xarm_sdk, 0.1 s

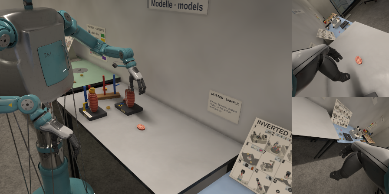R 367 -370 176, 1 0 -100, 100 0 1, 65, tips 15 7 125, 21 87 126, 4 87 125. L 473 224 197, 1 0 -100, -84 54 -1, 56, tips 15 -11 124, 21 -82 126, 4 -82 126. Base. Camera 851 -1048 750, -22 89 -41, 97 25 0
right.set_servo_cartesian([367.0, -370.0, 176.1, 179.3, -0.1, 90.1])
right.set_gripper_position(580)
right.move_thumb(15.1, 6.7, 124.8)
right.move_index(21.0, 87.2, 125.6)
right.move_middle(4.2, 87.2, 125.3)
left.set_servo_cartesian([472.7, 224.5, 196.6, -179.6, 0.1, -122.4])
left.set_gripper_position(496)
left.move_thumb(15.4, -11.3, 124.4)
left.move_index(21.4, -82.3, 125.7)
left.move_middle(3.7, -82.3, 125.6)
base.move(0.0, 0.0, 0.0)

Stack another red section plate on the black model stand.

right.set_servo_cartesian([367.1, -369.9, 176.0, 179.3, -0.1, 90.1])
right.set_gripper_position(579)
right.move_thumb(15.2, 7.3, 124.8)
right.move_index(21.0, 86.5, 125.7)
right.move_middle(4.1, 87.0, 125.3)
left.set_servo_cartesian([479.4, 212.4, 189.3, -179.6, 0.1, -112.8])
left.move_thumb(15.3, -11.7, 124.4)
left.move_index(21.5, -82.5, 125.7)
left.move_middle(3.6, -82.9, 125.5)
